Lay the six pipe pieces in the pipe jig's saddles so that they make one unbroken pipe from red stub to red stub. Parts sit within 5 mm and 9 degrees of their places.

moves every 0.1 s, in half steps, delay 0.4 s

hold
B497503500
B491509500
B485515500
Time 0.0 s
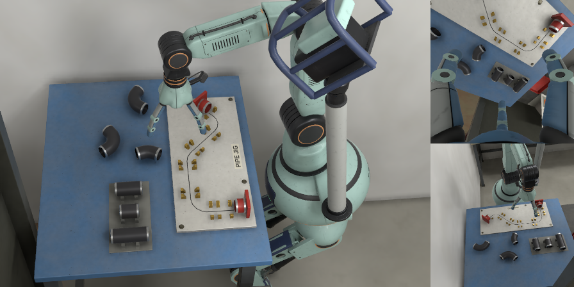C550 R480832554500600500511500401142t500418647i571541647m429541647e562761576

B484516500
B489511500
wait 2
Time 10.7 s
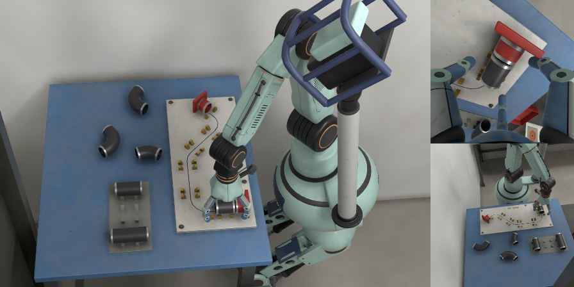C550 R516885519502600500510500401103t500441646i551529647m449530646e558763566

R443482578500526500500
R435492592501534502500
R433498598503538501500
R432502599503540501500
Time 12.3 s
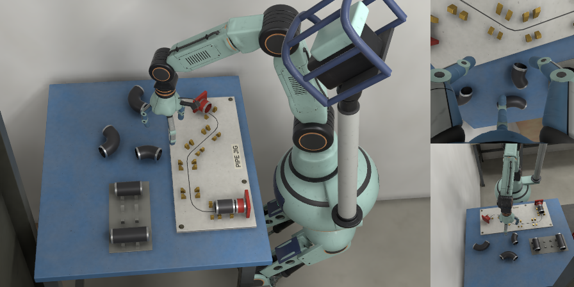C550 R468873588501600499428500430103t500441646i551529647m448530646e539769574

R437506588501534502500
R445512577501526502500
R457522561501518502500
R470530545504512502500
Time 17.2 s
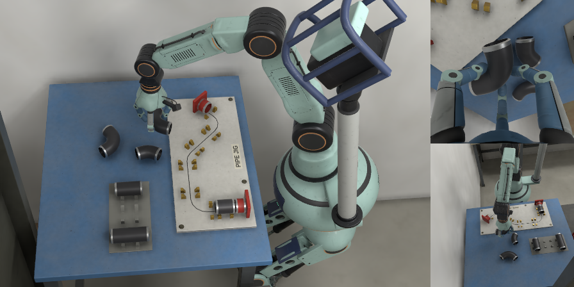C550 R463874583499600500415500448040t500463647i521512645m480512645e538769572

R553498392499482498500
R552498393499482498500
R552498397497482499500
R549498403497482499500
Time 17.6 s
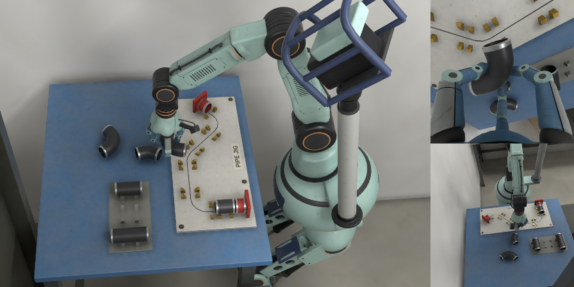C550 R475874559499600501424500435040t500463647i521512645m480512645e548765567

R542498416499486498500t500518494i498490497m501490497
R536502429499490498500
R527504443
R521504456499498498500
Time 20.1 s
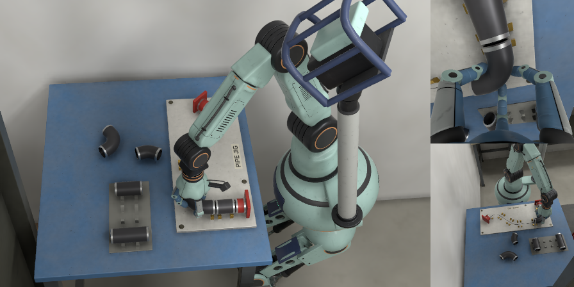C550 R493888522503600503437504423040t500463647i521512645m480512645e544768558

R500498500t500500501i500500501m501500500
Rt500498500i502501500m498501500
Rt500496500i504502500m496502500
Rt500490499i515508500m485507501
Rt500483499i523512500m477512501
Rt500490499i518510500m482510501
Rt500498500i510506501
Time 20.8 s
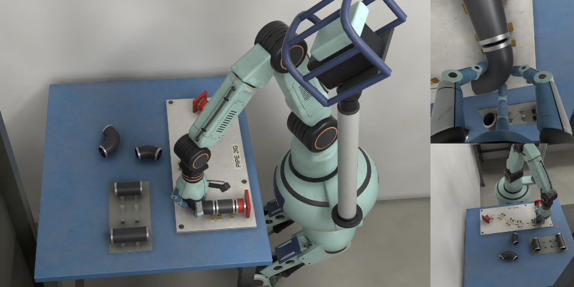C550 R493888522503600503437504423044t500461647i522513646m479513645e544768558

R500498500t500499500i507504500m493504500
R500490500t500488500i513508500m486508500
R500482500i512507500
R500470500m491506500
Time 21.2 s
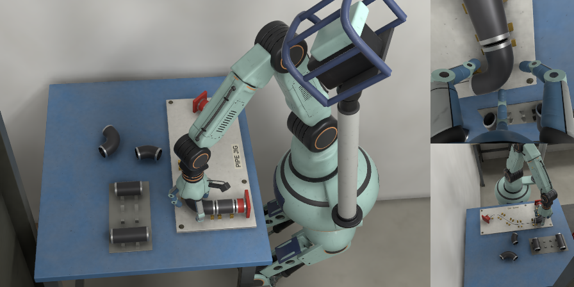C550 R493888522503600503437504423082t500447646i541523646m459523646e544768558

R496462498t500497500
R486462492500496500500
R474468483500490500500
R457478474498478501500
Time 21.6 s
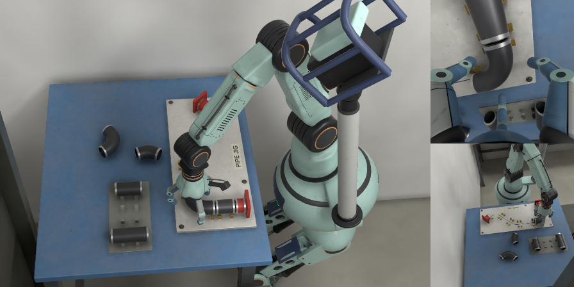C550 R493885522503600503437504423108t500437647i553531646m447530646e546767559

R440486463498466501500
R423494454498456501500
R411498445498450501500
R406500443498446501500
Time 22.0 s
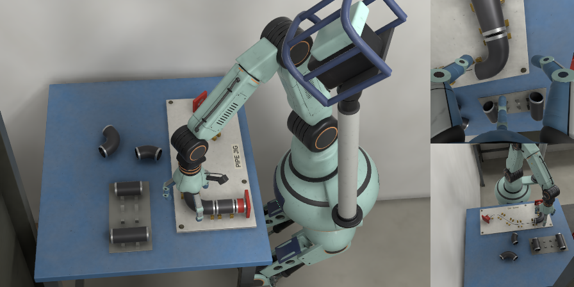C550 R489877519502600503441503419111t500436647i555532646m445532646e546767558

R407502442497446502500
R418504448497452502500
R430506457498460504500
R444510465498472504500
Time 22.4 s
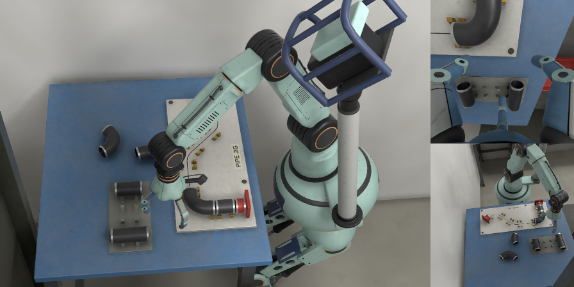C550 R472876508502600502472502404111t500436647i555532646m445532646e532775549

R457514474499484503500
R475514484498492501500
R489512493
R496506498
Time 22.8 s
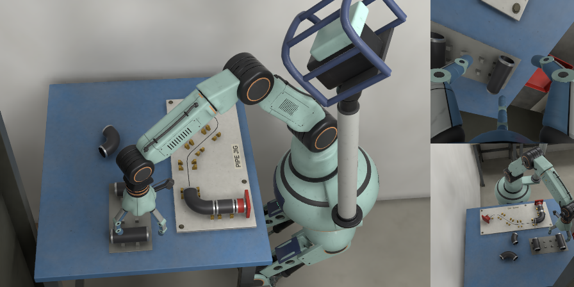C550 R455877498501600501506501400111t500436647i555532646m445532646e521786542

hold
hold
hold
R500514500t500515500i489494500m511493500
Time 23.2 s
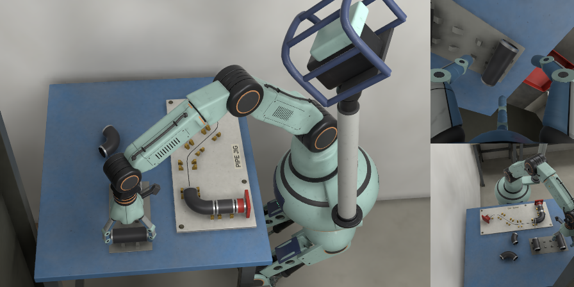C550 R450879495501600500511500401111t500436647i555532646m445532646e518789540

R500528500
R500536500i489494500m511493500
R500536500i490494500m511494500
R501528502i490494500m511494500
R500518500t500502500i490494500m510494500
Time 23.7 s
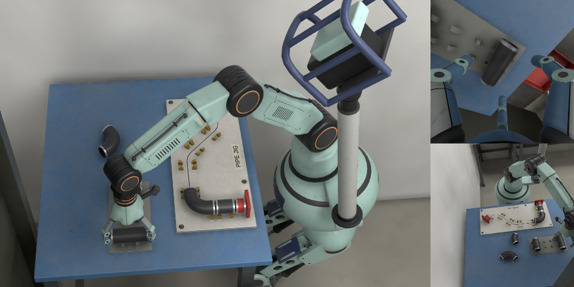C550 R450882495500600500511500401100t500443647i550529647m450529646e518790539

R500508500t500508500i490494500m510494500
Rt500512500i490494500m510494500
Rt500512500i490494500m510494500
Rt500512500i490494500m510494500
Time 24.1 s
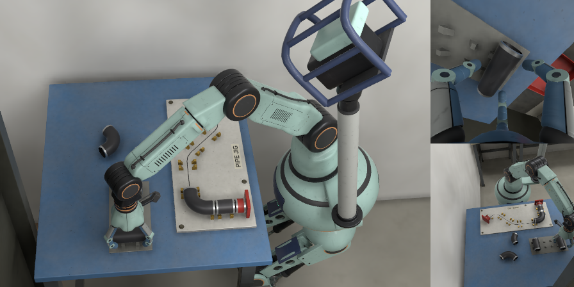C550 R450888495500600500511500401075t500451647i538522647m463522646e516792538

Rt500503500i501500500m510494500
Rt500499500
Rt500507498i493495497m507495497
Rt500513496i485490494m512492493
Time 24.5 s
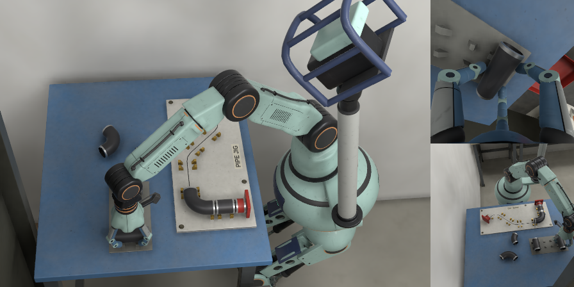C550 R450889495500600500511500401052t500461647i527516647m473516647e516792538

Rt500517495i481488492m517489490
Ri487490494m518488490
Rt500516496i493490497m518487491
Ri497489498m517487492
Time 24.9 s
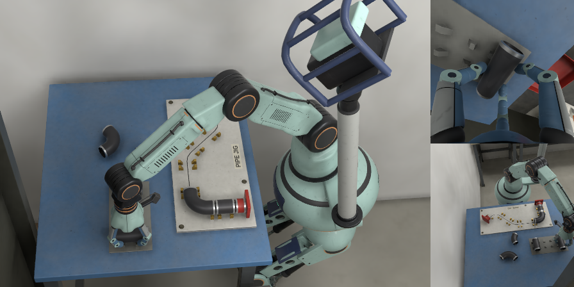C550 R450889495500600500511500401049t500461647i526516646m475516648e516792538

R504498502t500515496m516487492
R504490502
R504480502
R504462502i496488497m514486493
R505450504500504500500m505487496
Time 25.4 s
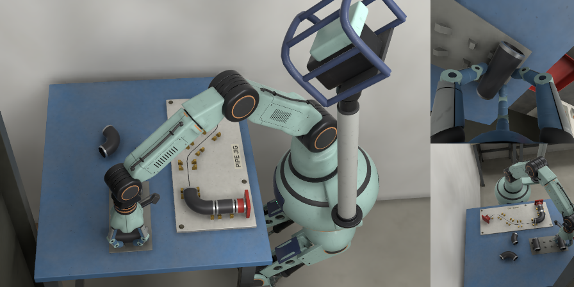C550 R449889494500600500511500401043t500463647i517515645m476516647e516792538

R511446515500514500500i495489496m503487496
R518450527500526500500
R525462541500538500500i496489497m502487497
R533474550502546499500
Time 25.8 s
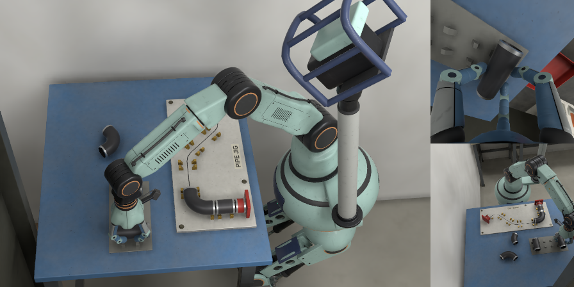C550 R450882495500600500510500400039t500462647i519513645m484514644e518790540

R538484559502554499500t500518495i498489497m502487497
R543492568500560500500
R549496574500564500500
R550496575502566499500i500489497m502487496
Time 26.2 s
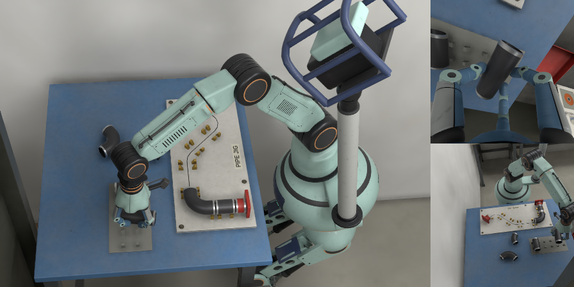C550 R456874503500600500483500401040t500461647i518513645m483513645e525781546

R549496574502564499500
R549496574501564497500
R550498575501566497500i500488498m502488497
R549498574502566499500
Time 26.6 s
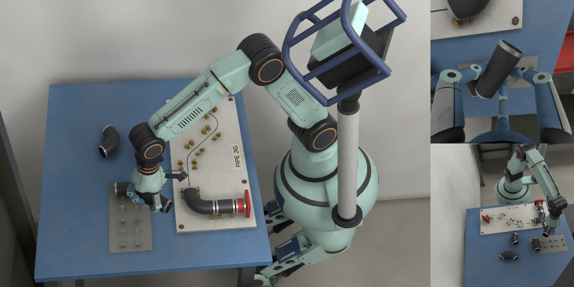C550 R466873519499600500439499421040t500461647i518513645m482513645e535773555

R547498570502562499500
R544500565500554500500
R536502555502538499500
R527504544502522499500
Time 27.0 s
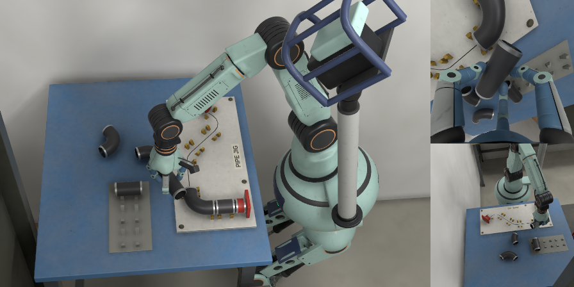C550 R477873535500600500409500459040t500460647i519512645m483513645e546767563

R518506527
R511506515
hold
hold
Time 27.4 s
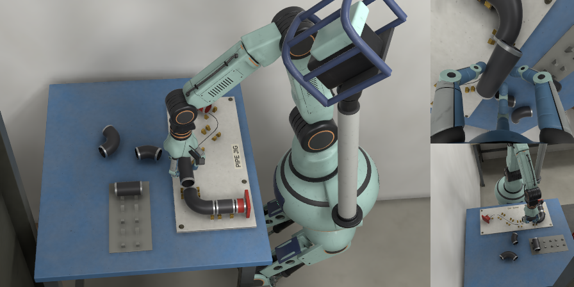C550 R485874547499600500401499488040t500460647i519512645m483513645e554764567

hold
R498504501496504498500
R498510504492506498500
R499518503
R501526502
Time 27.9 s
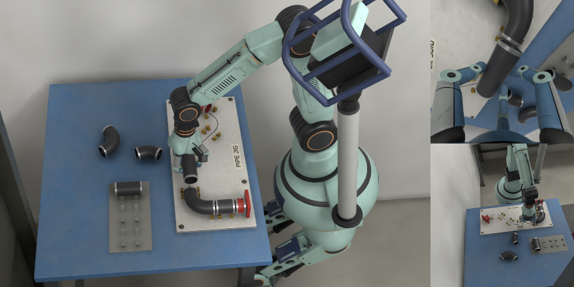C550 R486875549500600500401500489040t500460647i519512645m483513645e555763567

R500530500
R500530500
R500526500
R500522500m501488498
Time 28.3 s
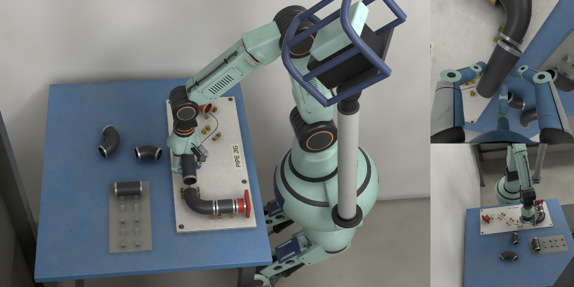C550 R486878549500600497400500491040t500460647i519512645m483513645e552764567

R502516499
R500510500
R500506500
hold
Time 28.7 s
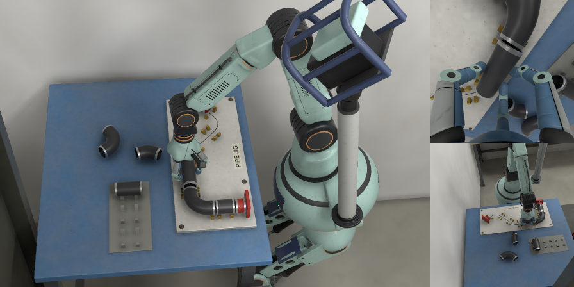C550 R486885549500600497400500491040t500460647i519512645m483513645e548765566

hold
Rt500514496i497495498m503495498
R500498500t500505499i500497499m500497499
Rt500499500i501500500m499500500
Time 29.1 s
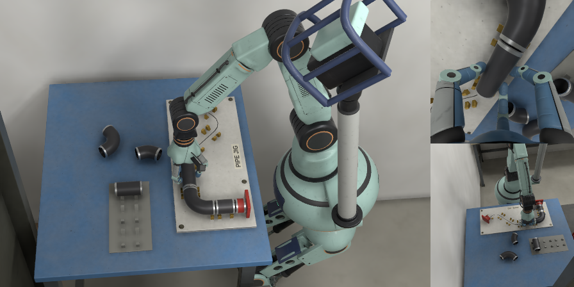C550 R486887549501600497400500491040t500460647i519512645m483513645e547766566

R500498500t500497500i503501500m497501500
Rt500495500i505502500m495502500
Rt500484499i523512500m475512500
Rt500481499i528515500m467516500
Rt500489500i522512501m476511501
Rt500501500i511506500m489505500
R500498500t500501500i507503500m495502500
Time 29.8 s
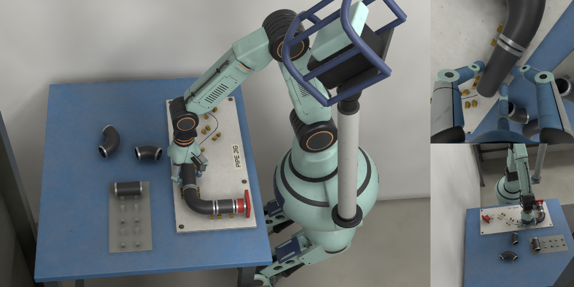C550 R486887549500600497400500491055t500453647i525516646m476517646e547766566

R500492500t500499500i505502500m495502500
R500484500i504502500
R500474500t500498500
R498466501
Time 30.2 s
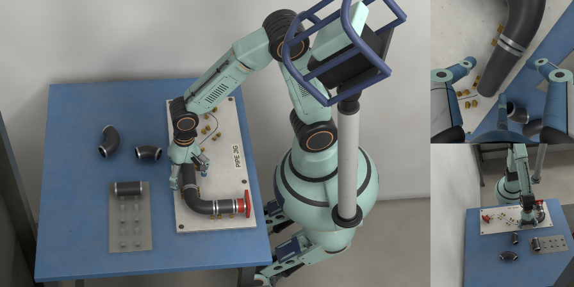C550 R486887549501600497400500491095t500444647i547528646m453528646e547766566

R494468506500498500500
R486474512500496500500
R476480523500490500500
R463484532501484502500
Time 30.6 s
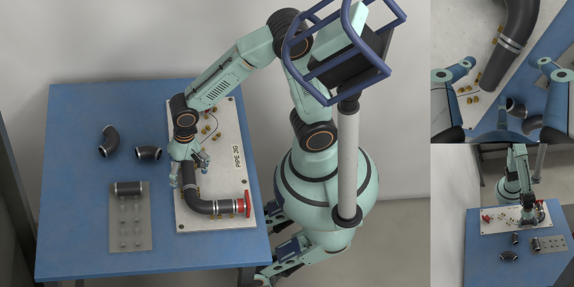C550 R486882549500600497400500491102t500441647i551529646m449530646e551765567

R451490544503478501500
R442496551503474501500
R436500557503470501500
R435502560503468501500
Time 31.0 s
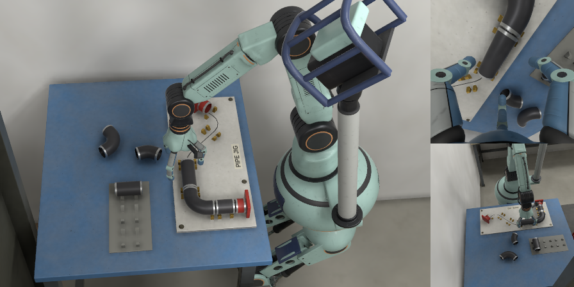C550 R480877554500600497401499484102t500441647i551529646m448530646e550765567

R441504554504472502500
R449508545504476502500
R461514533504482502500
R473518525503490501500
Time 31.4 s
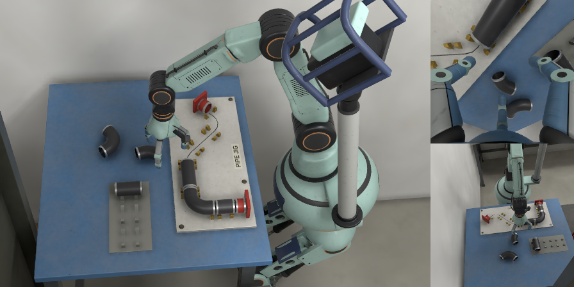C550 R467876566501600498407500463102t500441647i551529646m448530646e540769569

R484516516
R492512507
R498506501
hold
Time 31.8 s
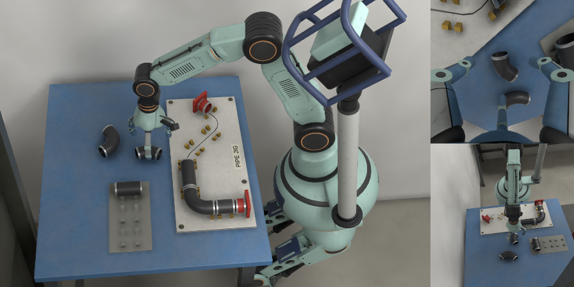C550 R458879574500600500413500450103t500441647i551529646m448530646e532773570

hold
R500514500t500508500i494497500m506497500
R500528500t500514500i489494500m511494500
R500536500t500512500i489494500m511494500
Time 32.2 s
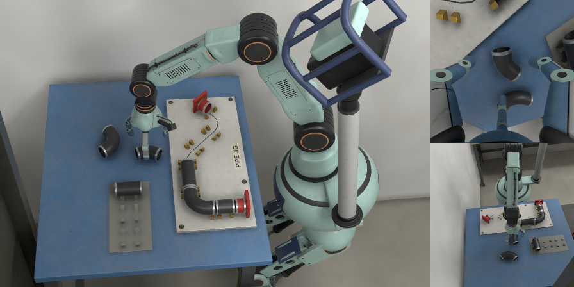C550 R457881575500600500413500450103t500441647i551529646m448530646e531773571

R500536500i489494500m511494500
R500528500t500504500i490494500m510494500
R499518498t500511500i490494500m510494500
R502510499t500512500i490494500m510494500
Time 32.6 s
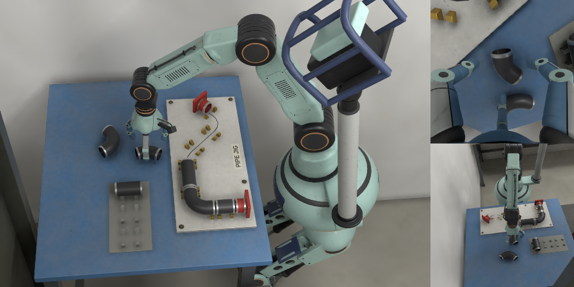C550 R457886575500600500413500450082t500452647i543525646m457525646e529775571

Rt500512500i490494500m510494500
Rt500513500i490494500m510494500
Rt500513500i502501500
Rt500503498i495497498m504499498
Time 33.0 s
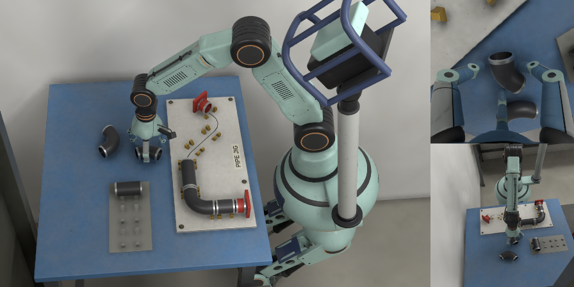C550 R457890575500600500413500450058t500462647i531518646m468519647e526776571

Rt500505497i487491495m509497496
Rt500507495i477486490m514495493
Rt500509496i478487491
Rm514498495
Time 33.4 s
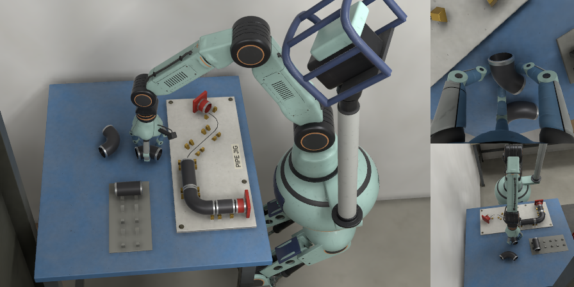C550 R457890575500600500413500450046t500472648i531518647m475514647e527776571

Ri482489493m514499496
Rm514500496
hold
R500498500m514501496
